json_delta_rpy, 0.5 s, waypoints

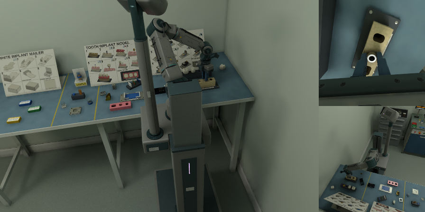R 425 -229 71, 1 1 -100, -90 -44 -1, 21. Base. Camera -993 124 1032, 78 -1 -63, -9 -99 -10

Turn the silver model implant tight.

{"arm": {"position": {"x": 0.1, "y": 0.1, "z": 0.1}, "rotation": {"roll": 0.0, "pitch": 0.0, "yaw": 17.6}, "grip": 0.26}}
